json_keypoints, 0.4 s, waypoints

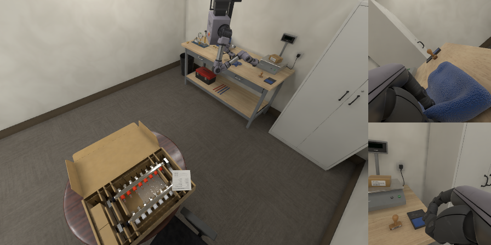R 425 -220 448, 24 50 -83, 97 -13 20, 0, tips 33 78 94, 26 110 121, 5 40 64, -11 37 59, -27 36 54. L 419 382 183, 34 -27 -90, -55 72 -42, 1, tips 15 -31 125, 21 -50 125, 5 -45 63, -12 -43 56, -28 -40 51. Base. Camera -455 -1856 1338, 4 66 -75, 100 -5 1
{"right": {"points": [396.8, -280.3, 547.6, 415.5, -218.8, 445.7, 434.9, -221.5, 449.6], "thumb": [33.1, 78.2, 94.4], "index": [26.4, 109.9, 121.4], "middle": [5.0, 40.4, 64.0], "ring": [-11.2, 37.3, 58.9], "little": [-26.8, 36.2, 54.3]}, "left": {"points": [377.7, 414.7, 291.4, 412.7, 389.8, 178.8, 424.3, 374.6, 187.8], "thumb": [15.4, -31.1, 125.3], "index": [20.6, -49.8, 125.4], "middle": [5.0, -44.8, 62.8], "ring": [-11.8, -42.6, 55.7], "little": [-27.8, -40.2, 50.7]}, "base": [0.0, 0.0, 0.000]}

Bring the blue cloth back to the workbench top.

{"right": {"points": [396.8, -280.4, 547.6, 415.5, -219.0, 445.7, 434.9, -221.7, 449.6], "thumb": [33.1, 78.1, 94.3], "index": [26.4, 110.7, 120.9], "middle": [5.0, 40.3, 63.4], "ring": [-11.0, 37.1, 59.4], "little": [-26.7, 35.9, 54.0]}, "left": {"points": [369.7, 425.4, 286.0, 404.7, 400.1, 173.6, 415.7, 385.7, 182.1], "thumb": [16.7, -53.0, 118.3], "index": [18.8, -29.8, 116.1], "middle": [5.0, -44.8, 62.7], "ring": [-11.6, -42.7, 55.6], "little": [-27.5, -39.9, 51.1]}, "base": [0.2, -0.1, 0.000]}
